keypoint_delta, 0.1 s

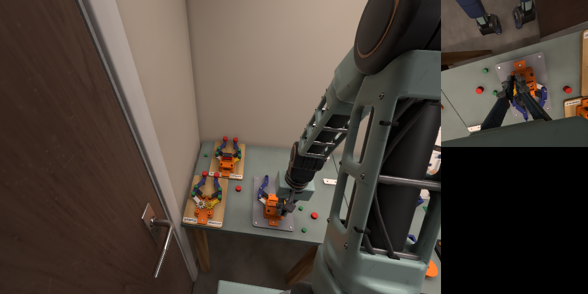R 210 669 337, 0 100 0, -99 0 14, 6. Base. Camera 1536, 0 73 69, 100 0 0

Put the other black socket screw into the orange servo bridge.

R500501500514500498486500502 B500500500
